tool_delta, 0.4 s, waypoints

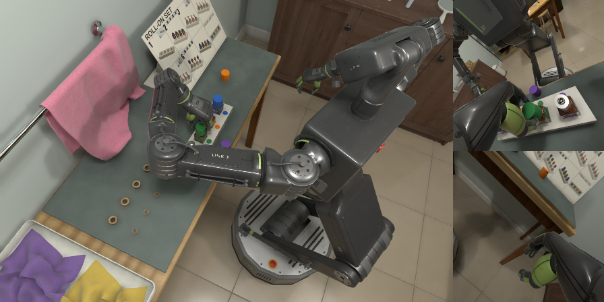R 434 1120 963, 0 100 0, -97 0 25, 33, tips 15 23 124, 23 71 125, 6 71 125, -10 41 66, -21 39 60. L -32 944 625, 1 100 0, -98 1 19, 18, tips 16 -24 124, 15 -68 125, 6 -45 62, -10 -43 56, -22 -42 51. Base. Camera 1836, 5 87 49, 100 -6 0

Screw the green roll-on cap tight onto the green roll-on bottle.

R500500500500500500501t500500500i500500500m500500501r500500500l500499500 L500500501499501535485t500486497i502513497m500501501r500500500l500500500 B500500500
